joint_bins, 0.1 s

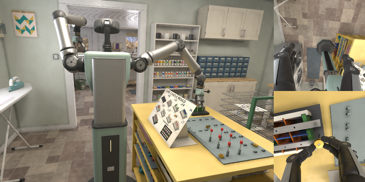R joints -2 121 -88 83 0 38 -82, 94 -805 949, 0 0 -100, -99 11 0, 18, tips 0 -19 144, 23 14 145, 0 17 146, -23 92 138. L joints 161 17 -145 85 -84 66 -143, 509 226 1362, 0 0 -100, 0 -100 0, 126, tips 0 76 145, 23 -74 147, 0 -74 147, -23 -74 147. Torso joints 785. Base. Camera -1123 62 1432, 94 -23 -26, -23 -97 3

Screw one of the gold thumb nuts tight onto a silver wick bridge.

137 127 130 126 113 128 163 6 128 129 128 128 127 128 128 127 128 128 126 129 128 128 128 128 128 128 128 255 128 128 128 128 128 128 128 128 128 128 128 128 128 128 128 128
